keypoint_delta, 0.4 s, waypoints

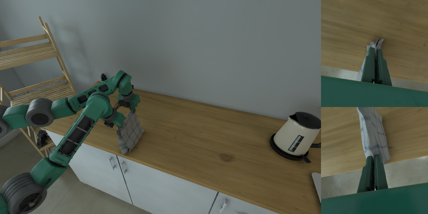R -223 623 605, 15 92 36, 93 0 -37, 4. L -174 630 726, 8 98 18, 93 0 -37, 4. Base. Camera 1655, -2 63 77, 100 3 0

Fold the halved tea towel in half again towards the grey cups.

R499463505504499501495499504 L499458504495500506504500503 B500500500
